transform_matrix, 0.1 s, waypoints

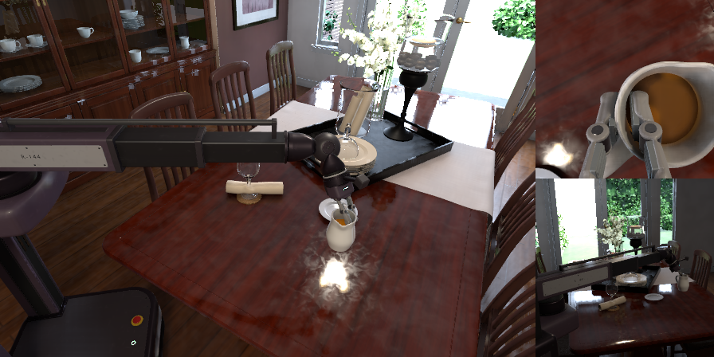R 933 -243 249, 27 -51 -82, -91 -42 -4, 8. Camera 609 -816 819, 15 80 -58, 98 -18 1
matrix: 0.320 -0.908 0.269 0.933 -0.755 -0.416 -0.508 -0.243 0.573 -0.040 -0.819 0.249; gripper: 0.008

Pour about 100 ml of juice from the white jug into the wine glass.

matrix: 0.287 -0.927 0.243 0.921 -0.770 -0.374 -0.518 -0.168 0.570 -0.039 -0.820 0.250; gripper: 0.000
